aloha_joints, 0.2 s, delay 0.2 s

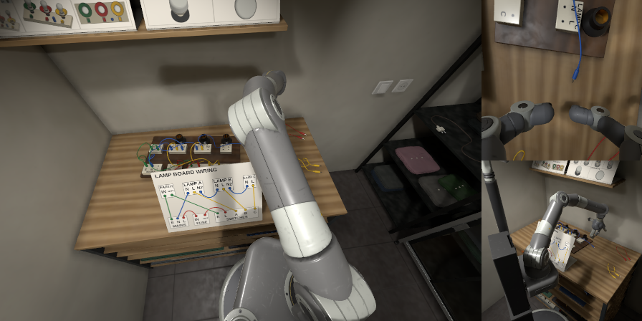R joints -46 57 -44 75 28 77 -49, 677 278 170, -1 15 -99, 93 36 4, 18, tips 0 -22 158, 30 125 157, 0 19 160, -30 124 157. Torso joints 837. Base. Head 16 55. Camera 9 177 875, 55 16 -82, 27 -96 0
[-0.810, 0.993, -0.774, 1.314, 0.495, 1.345, -0.860, 0.12, 0.000, -0.022, 0.158, 0.030, 0.125, 0.157, 0.000, 0.019, 0.160, -0.030, 0.124, 0.157, 0.837, 0.000, 0.000, 0.000, 0.276, 0.961]

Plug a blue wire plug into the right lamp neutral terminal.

[-0.791, 1.199, -0.769, 1.146, 0.641, 1.318, -0.620, 0.12, 0.000, -0.022, 0.159, 0.030, 0.124, 0.157, 0.000, 0.019, 0.160, -0.030, 0.124, 0.157, 0.838, 0.000, 0.000, 0.000, 0.274, 0.961]
